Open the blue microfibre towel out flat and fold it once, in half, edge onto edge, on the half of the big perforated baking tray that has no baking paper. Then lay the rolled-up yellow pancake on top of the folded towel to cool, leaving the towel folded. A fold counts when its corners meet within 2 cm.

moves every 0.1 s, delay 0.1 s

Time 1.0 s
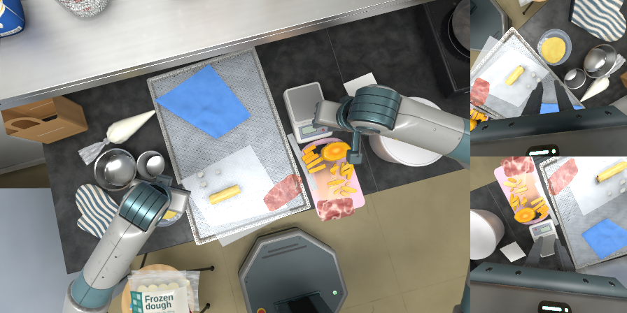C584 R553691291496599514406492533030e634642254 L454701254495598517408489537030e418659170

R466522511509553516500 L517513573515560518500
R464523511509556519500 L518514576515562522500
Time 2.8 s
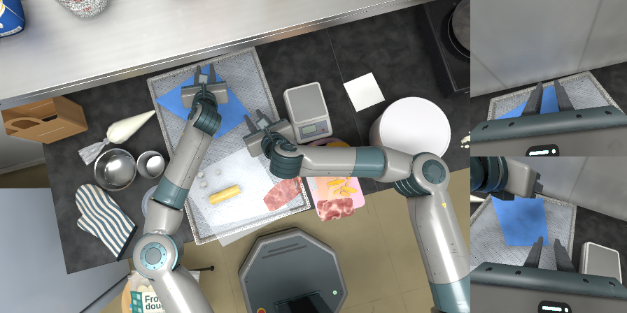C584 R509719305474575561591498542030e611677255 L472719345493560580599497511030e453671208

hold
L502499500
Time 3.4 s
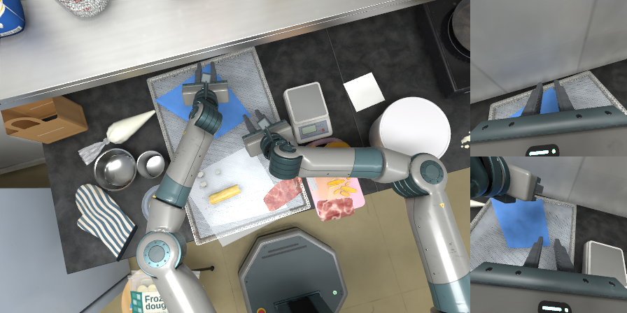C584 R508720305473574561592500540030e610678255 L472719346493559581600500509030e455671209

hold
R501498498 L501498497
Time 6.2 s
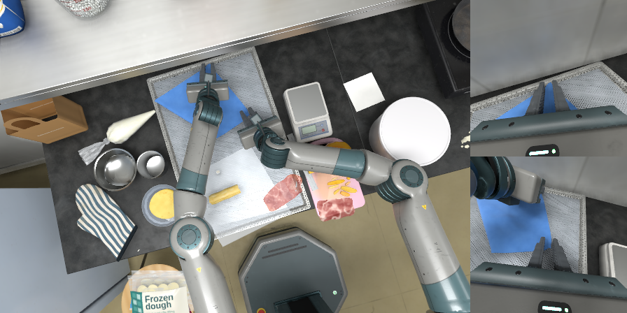C584 R505739313473574562592500540018e606689252 L471739354493558581600500509016e470684216

R501502499500500500495 L501503497500500500495
R501502500499501500495
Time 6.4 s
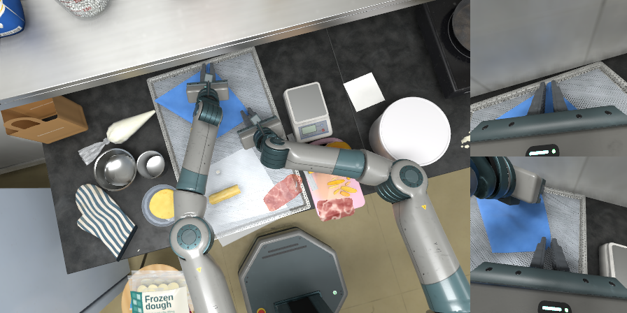C584 R505739313473574562592500540013e606689252 L471739354493558581600500509011e470684216

R502502500499501500496 L501503497499500500497
R502502500499500499497
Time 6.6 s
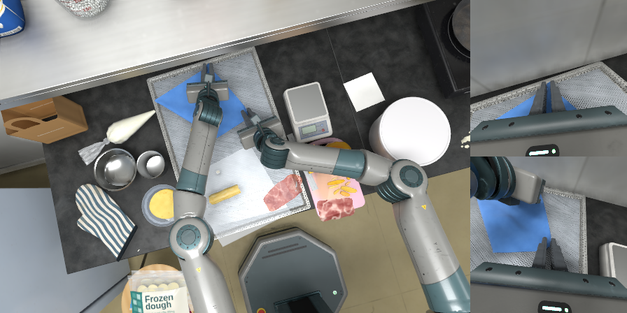C584 R504739313473574562592501540009e606689252 L471739354492558581600500509007e470684215

L502503497499500500497
R502502499500500499497
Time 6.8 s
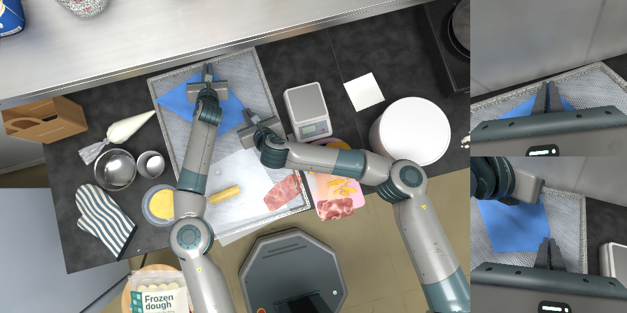C584 R505739313473574562592500540006e606689252 L471739354493558581600500509004e470684215

hold
hold
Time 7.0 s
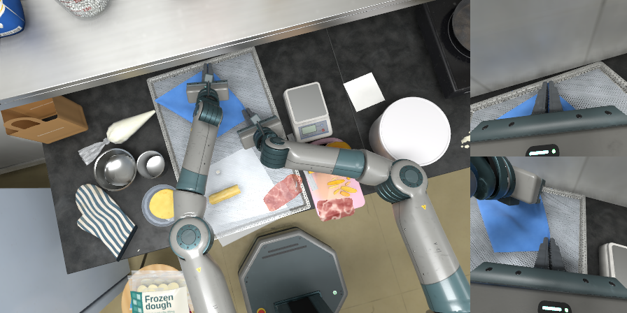C584 R505739313473574562592500540004e606689252 L471739354492558581600500509004e470684215

hold
L501503497499500500504
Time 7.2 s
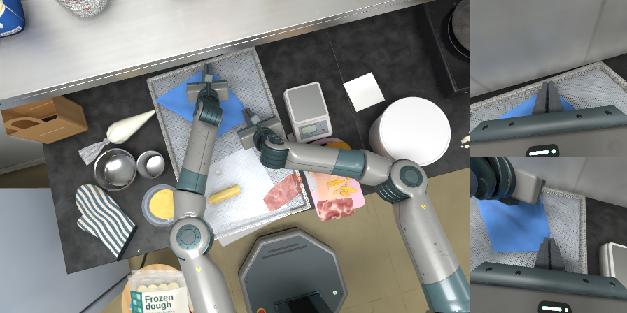C584 R505739313473574562592500540004e606689252 L471739354492558581600500509004e470684215

R501499500499500500504 L500500496
R499494502499499500500 L497495494498499499500
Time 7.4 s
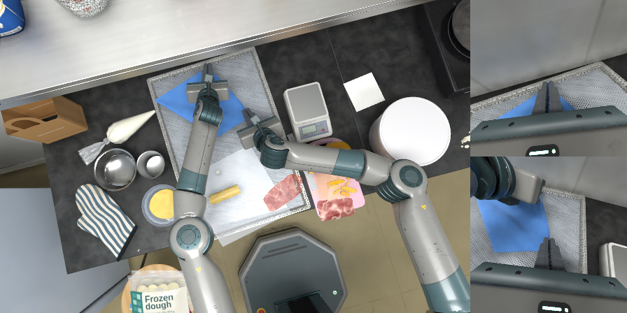C584 R505739313473574562592500540004e606689252 L471739354492558581600501509004e470683215

R497484505500498500500 L491484491496497499500
R493470508500496500500 L484471487494496499500e487477497
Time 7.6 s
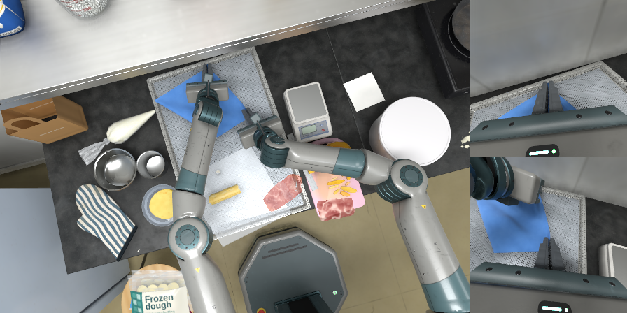C584 R505739314473574561592500540004e606689252 L471738354492559580600500510004e469683215

R489457512501495501500e491473504 L478456482493495499500e481467496
R487447515501494501500 L471446477492494499500
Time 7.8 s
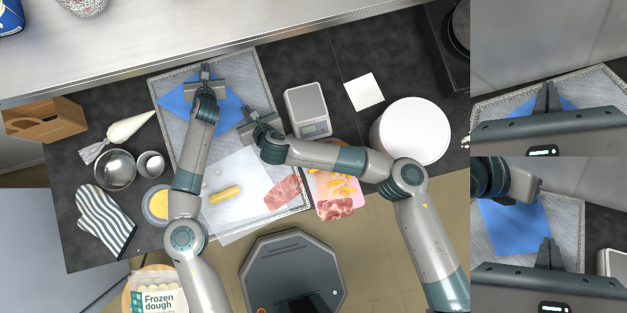C584 R503733316471574561590500543004e605685253 L467732351490562578599500513004e465677214

R484442518501493501500 L467442474491493499500
R483440520501492501500 L465440473491492499500
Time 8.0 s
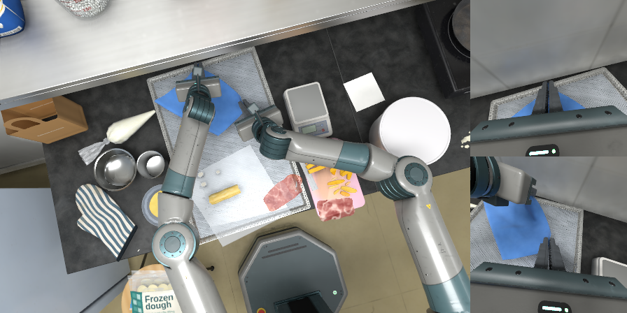C584 R500724319469574560589500546004e603679253 L462723348488566574599500516004e460671212

R481441521502492501500 L464442473492492499500
R481443521502492501500 L466446473494492499500
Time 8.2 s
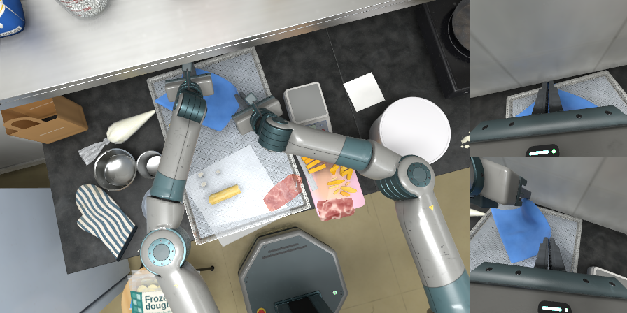C584 R498717321467574559587500549004e601676253 L457716344486568572598500520004e458668211

R479447521504492502500 L467451472496492499500
R476451523506492504500 L466456471498491499500
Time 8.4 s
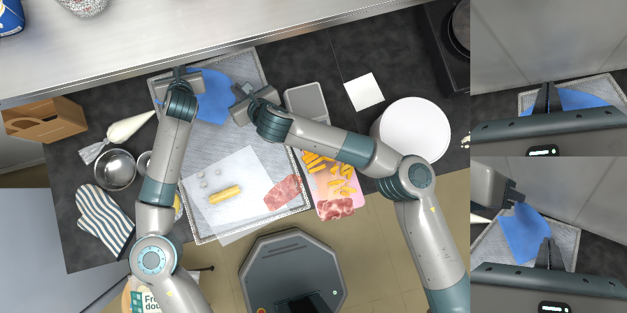C584 R494708325464573558585500552004e598670253 L452708340483571569597500524004e454662209

R471454525509491506500 L466459469499491499500e477476483
R466455528512490508500 L465462466499490500500e476477480
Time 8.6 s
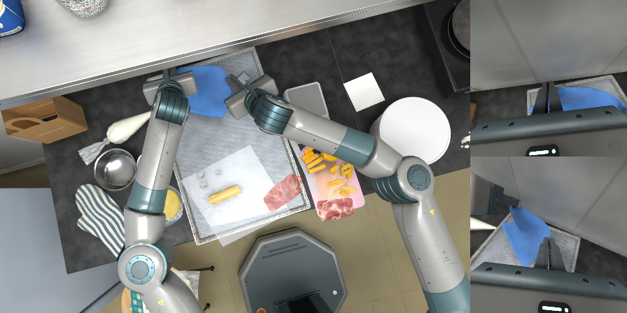C584 R489699330459569559582500557004e592665251 L445699335480572567596500529004e448656204

R464457529514490510500 L466464465499490500500e477478479
R464459529515491512500 L467468465499490500500
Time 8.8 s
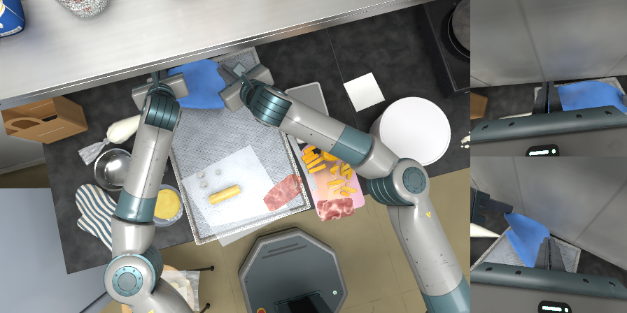C584 R483692334452563561579500562004e588663250 L439694329476572565594500535004e443652200

R468465525515492512500 L472472470500492500500
R475473520512494510500 L479478476500494500500
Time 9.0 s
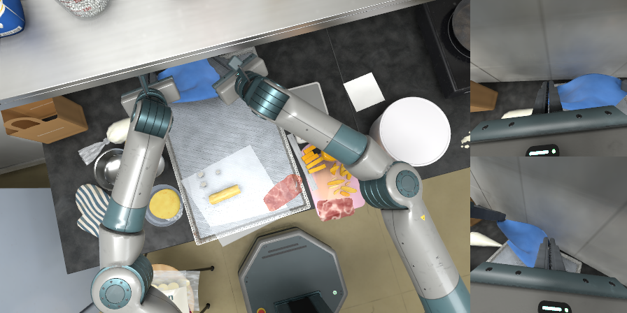C584 R478687338447557562576500565004e585662249 L435690325473572564592500538004e441650198

R484482513509496507500 L487486484500496500500
R492490506 L493491490
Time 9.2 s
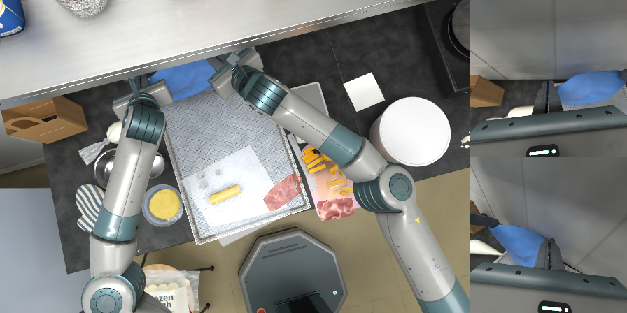C584 R474683341442551564574500567004e581662247 L432687321472572564591500541004e438648195

hold
hold
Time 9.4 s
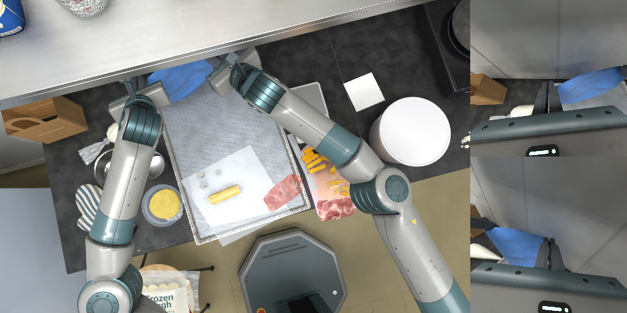C584 R472682343440547565573500568004e579662246 L430686320471572563591500542004e437647193

L501499499500499500500
L501499499
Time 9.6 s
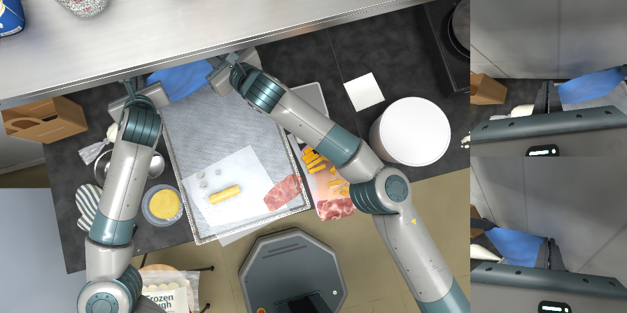C584 R472682343440547565573500568004e579662246 L430686320471572563591500542004e437647193

hold
hold
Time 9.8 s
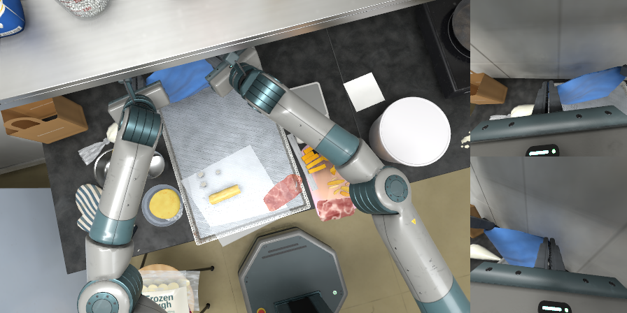C584 R472682343440547565573500568004e579662246 L430686320470572563590500543004e437647193

hold
hold
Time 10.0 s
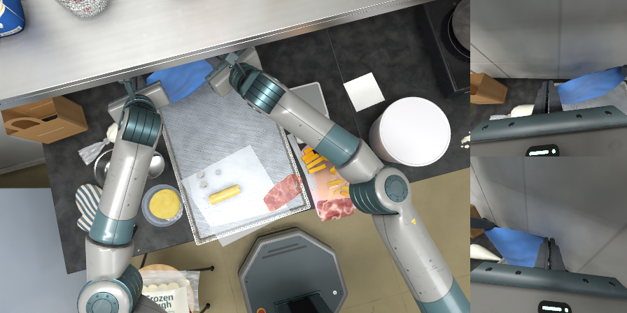C584 R472682343440547565573500568004e579662246 L430686320470572563590500543004e437647193

R503498496 L503498499
R504498496
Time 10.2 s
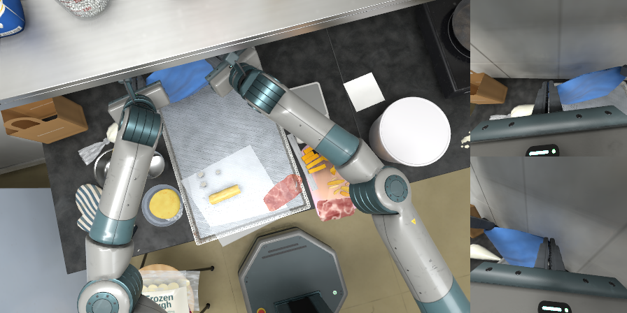C584 R472682343440547565573500568004e579662246 L430686320470572563590500543004e437647193

hold
hold
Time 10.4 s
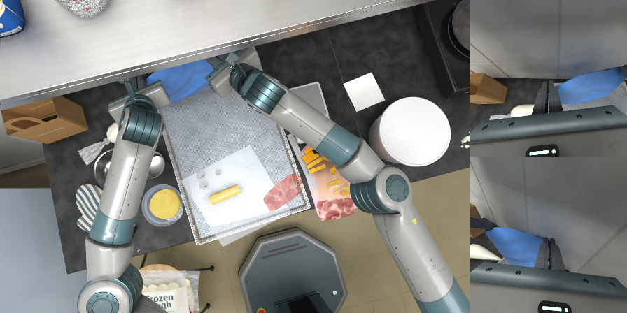C584 R472682342440547565573500568004e579662246 L430686320470572563590500543004e437647193

hold
hold
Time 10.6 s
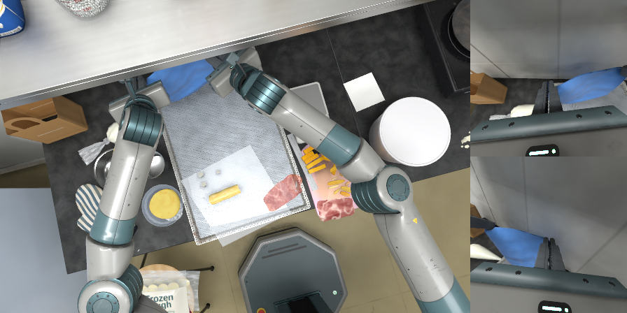C584 R472682342440547565573500568004e580662246 L431686320470572563590500543004e437647193

hold
hold
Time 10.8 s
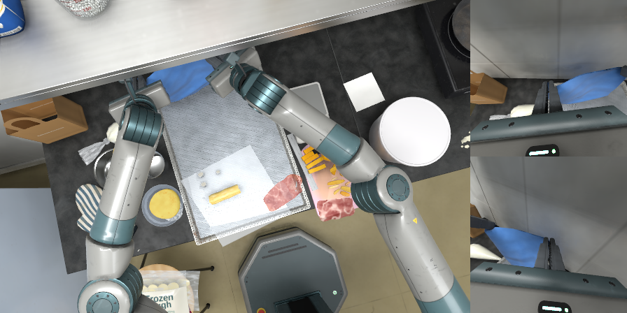C584 R472682342440547565573500568004e580662246 L431686320470572563590500543004e437647193

hold
hold
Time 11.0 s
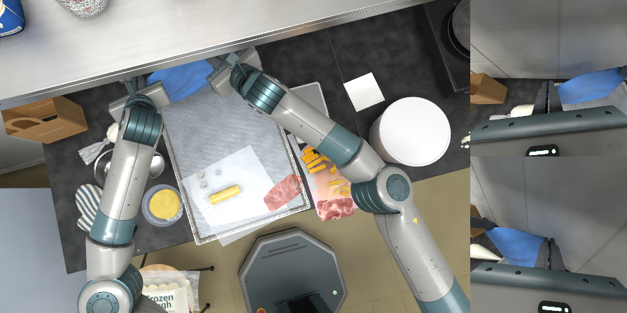C584 R472682342440547565573500568004e580662246 L431686320470572563590500543004e437647193

R502499498
hold
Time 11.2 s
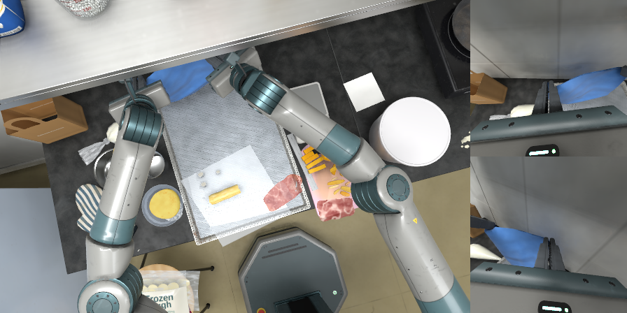C584 R472682342440547565573500568004e580662246 L431686320470572563590500543004e437647193

hold
hold
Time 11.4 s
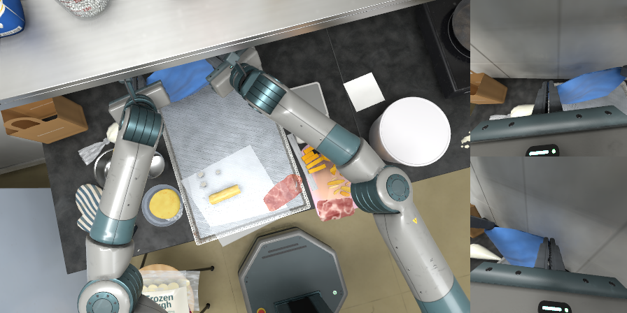C584 R472682342440547565573500568004e580662246 L430686320470572563590500543004e437647193

hold
R504501493497499497500 L503500495
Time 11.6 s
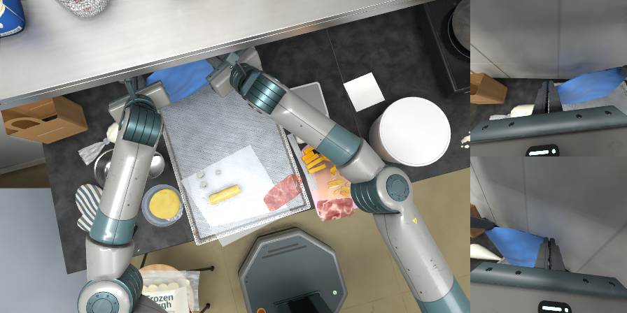C584 R472682342440547565573500568004e580662246 L430686320470572563590500543004e437647193

R506504489493500494500 L505503491
R510508481488501489500 L508506484
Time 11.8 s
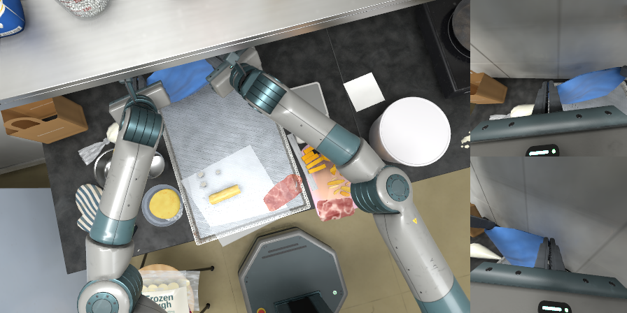C584 R473682342440549564573500568004e580662246 L431686320470572563590500543004e437647193

R512513474484502486500 L510510478
R515517468484502486500 L512513473
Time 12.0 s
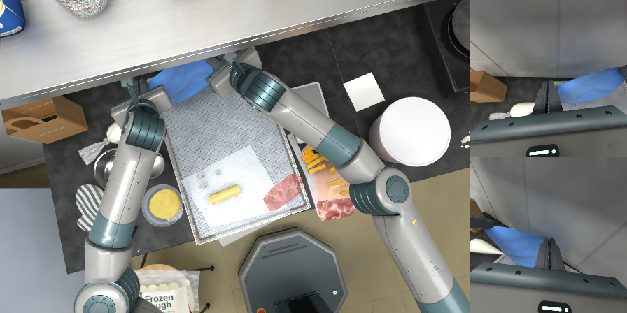C584 R474684340444556561574500568004e578660245 L432687317470572563590500543004e435647192

R517520464486502488500 L513516470
R518523463490502492500 L515519469
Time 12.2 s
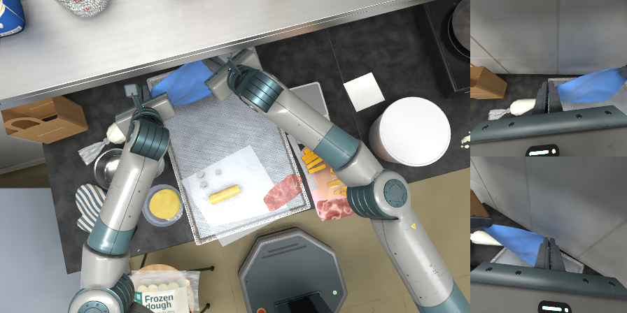C584 R476687335450566556574500567004e576657244 L433689313470571563590500543004e432648189

R519526463494503496500 L516522469e485508484
R521532461497503498500 L516528466e485510484
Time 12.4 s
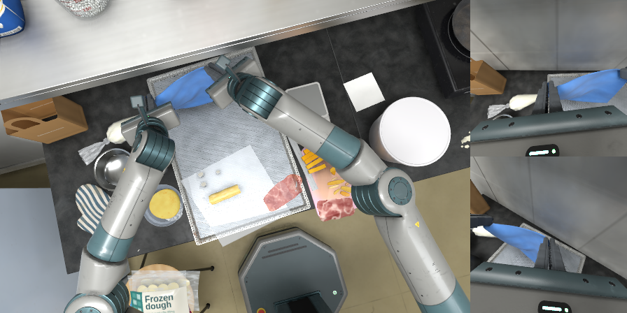C584 R478690329453570554575500566004e578658245 L436693308470571563590500543004e429650186

R523540455499504499500 L518535461
R523545451499504500500 L519541457
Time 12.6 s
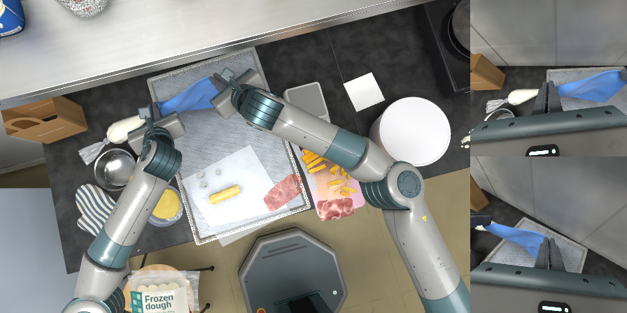C584 R482697322456571554577500564004e589663250 L439699302470571563590500543004e425652180

R523549449499504500500 L519545455
R522549452499503500500 L518546456
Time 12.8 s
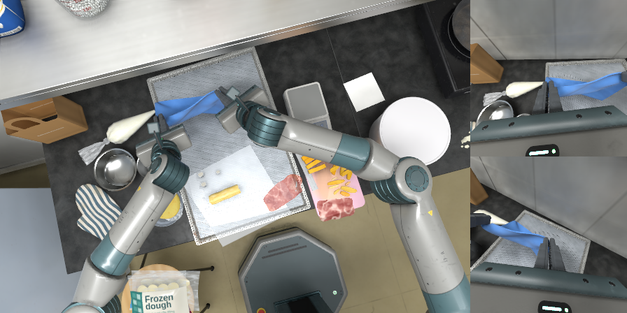C584 R485703316457571555578500562004e593666252 L441704296470571563590500543004e423653178

R521549455499503500500 L518546459
R520550458 L517546460
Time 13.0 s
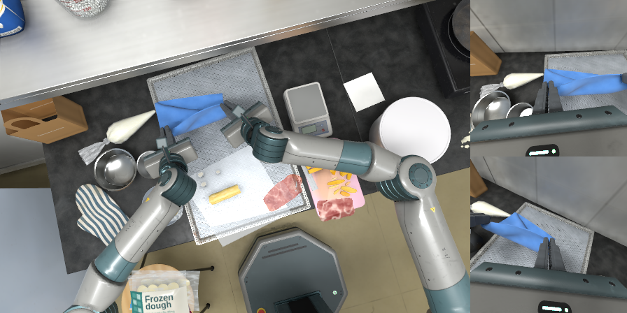C584 R488711308458572555579500561004e599671253 L444712289470571563590500543004e421657175

R519550459500502500500 L517547461
R518548462500502500500 L516546463
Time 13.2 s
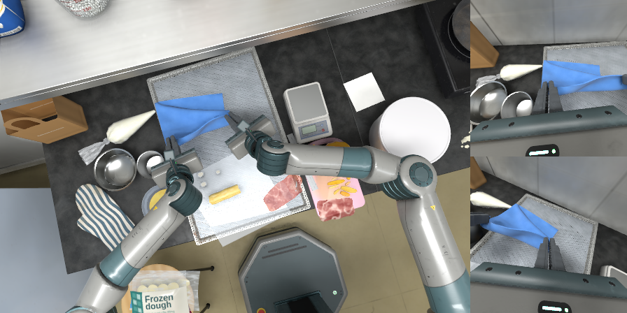C584 R492721300459572556580500560004e605679254 L447721282470572563590500543004e418663171

R516545465500502500500 L515544466
R514538471 L513537471
